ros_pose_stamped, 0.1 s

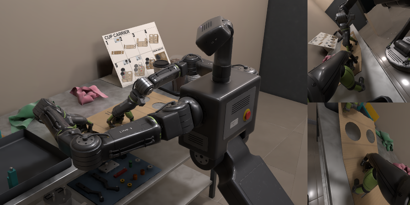R 443 105 -1, 1 0 -100, 68 73 1, 30, tips 16 16 107, 16 78 108, 6 44 74, -10 40 66, -21 39 59. L 411 343 64, 0 -15 -99, -2 99 -15, 32, tips 15 -14 111, 15 -80 112, 6 -44 74, -10 -40 66, -21 -39 59. Base. Camera -650 1088 842, 61 -66 -44, -74 -67 0
right_pose: {position: {x: 0.4429, y: 0.1050, z: -0.0011}, orientation: {x: 0.368, y: 0.930, z: 0.002, w: 0.003}}
right_gripper: {position: 0.0300}
right_thumb: {thumb_x: 0.0159, thumb_y: 0.0160, thumb_z: 0.1068}
right_index: {index_x: 0.0158, index_y: 0.0783, index_z: 0.1077}
right_middle: {middle_x: 0.0064, middle_y: 0.0437, middle_z: 0.0742}
right_ring: {ring_x: -0.0097, ring_y: 0.0401, ring_z: 0.0664}
right_little: {little_x: -0.0211, little_y: 0.0390, little_z: 0.0593}
left_pose: {position: {x: 0.4113, y: 0.3429, z: 0.0644}, orientation: {x: -0.012, y: 0.997, z: -0.076, w: 0.001}}
left_gripper: {position: 0.0324}
left_thumb: {thumb_x: 0.0152, thumb_y: -0.0143, thumb_z: 0.1106}
left_index: {index_x: 0.0151, index_y: -0.0797, index_z: 0.1123}
left_middle: {middle_x: 0.0062, middle_y: -0.0437, middle_z: 0.0741}
left_ring: {ring_x: -0.0098, ring_y: -0.0399, ring_z: 0.0658}
left_little: {little_x: -0.0211, little_y: -0.0394, little_z: 0.0592}
base: {forward: 0.0000, left: 0.0000, turn_left: 0.000}

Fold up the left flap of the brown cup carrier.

right_pose: {position: {x: 0.4418, y: 0.1035, z: -0.0103}, orientation: {x: 0.369, y: 0.930, z: -0.002, w: 0.002}}
right_thumb: {thumb_x: 0.0170, thumb_y: 0.0155, thumb_z: 0.1070}
right_index: {index_x: 0.0158, index_y: 0.0774, index_z: 0.1086}
right_middle: {middle_x: 0.0066, middle_y: 0.0433, middle_z: 0.0738}
right_ring: {ring_x: -0.0098, ring_y: 0.0402, ring_z: 0.0666}
right_little: {little_x: -0.0209, little_y: 0.0391, little_z: 0.0591}
left_pose: {position: {x: 0.4125, y: 0.3199, z: 0.0482}, orientation: {x: -0.012, y: 0.998, z: -0.063, w: 0.000}}
left_gripper: {position: 0.0257}
left_thumb: {thumb_x: 0.0152, thumb_y: -0.0203, thumb_z: 0.1106}
left_index: {index_x: 0.0161, index_y: -0.0737, index_z: 0.1113}
left_middle: {middle_x: 0.0062, middle_y: -0.0437, middle_z: 0.0731}
left_ring: {ring_x: -0.0098, ring_y: -0.0399, ring_z: 0.0648}
left_little: {little_x: -0.0211, little_y: -0.0394, little_z: 0.0582}
base: {forward: 0.0000, left: -0.0001, turn_left: 0.000}
